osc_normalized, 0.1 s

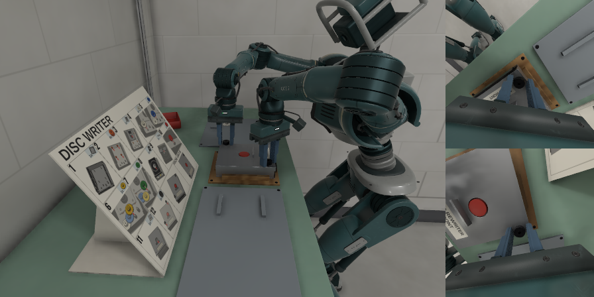R 452 75 56, 0 1 -100, 100 -5 0, 28. L 319 203 56, 0 0 -100, 76 65 0, 28. Base. Camera 385 914 448, 8 -89 -45, -100 -9 -1

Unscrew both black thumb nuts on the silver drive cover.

[0.000, 0.000, 0.000, 0.002, 0.002, -0.322, 0.50, -0.001, 0.004, -0.003, 0.000, 0.002, -0.317, 0.49, 0.000, 0.000, 0.000]
